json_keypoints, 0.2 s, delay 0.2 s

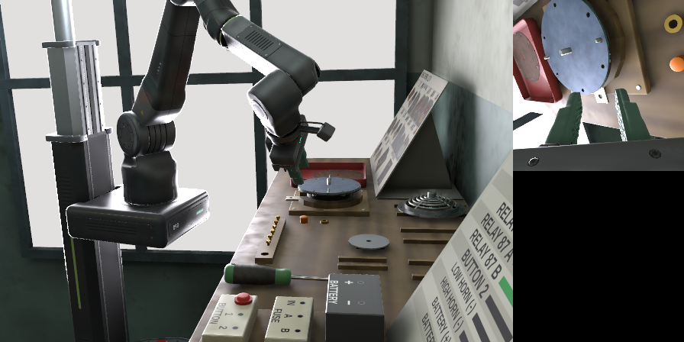R 528 -143 98, 0 65 -76, -2 -76 -65, 33. Base. Camera 893 -1253 378, -38 90 -23, 92 38 -4
{"arm": {"points": [527.2, -221.8, 188.6, 528.2, -123.3, 115.1, 527.1, -163.3, 80.5]}, "base": [0.0, 0.0, 0.000]}

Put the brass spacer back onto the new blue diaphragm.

{"arm": {"points": [587.2, -182.2, 185.9, 578.2, -145.2, 69.0, 589.1, -196.8, 63.9]}, "base": [0.1, -0.1, 0.000]}
